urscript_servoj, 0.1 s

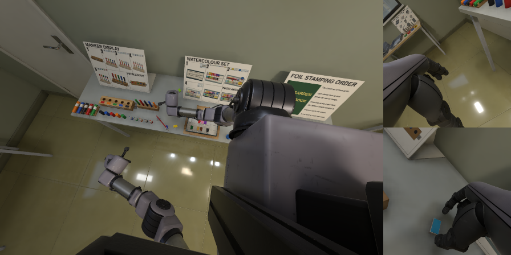R joints -2 18 77 -18 -64 78, 410 -504 38, 0 0 -100, 37 -93 0, 25, tips 14 19 125, 23 74 126, 5 44 74, -11 40 66, -27 38 59. L joints 34 -17 40 154 40 -160, 622 -24 60, 0 0 -100, -100 0 0, 96, tips 15 12 123, 26 -105 124, 5 -106 125, -16 -106 122, -40 -102 103. Torso joints 653. Base. Camera 170 -51 888, 6 -31 -95, -98 -19 0
servoj([-0.0295, 0.3194, 1.3468, -0.3220, -1.1096, 1.3543]) # right
rq_move(188) # right
set_thumb([0.014, 0.019, 0.125]) # right
set_index([0.023, 0.074, 0.126]) # right
set_middle([0.005, 0.044, 0.074]) # right
set_ring([-0.011, 0.040, 0.066]) # right
set_little([-0.027, 0.038, 0.059]) # right
servoj([0.6014, -0.2917, 0.6972, 2.6820, 0.7044, -2.7942]) # left
rq_move(0) # left
set_thumb([0.015, 0.012, 0.123]) # left
set_index([0.026, -0.105, 0.124]) # left
set_middle([0.005, -0.106, 0.125]) # left
set_ring([-0.016, -0.106, 0.122]) # left
set_little([-0.040, -0.102, 0.103]) # left
set_torso([0.653])
set_base([0.000, 0.000, 0.0000])

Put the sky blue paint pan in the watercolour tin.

servoj([-0.0128, 0.3017, 1.2749, -0.3503, -1.0542, 1.3768]) # right
set_thumb([0.014, 0.018, 0.125]) # right
servoj([0.6019, -0.2920, 0.6963, 2.6814, 0.7042, -2.7935]) # left
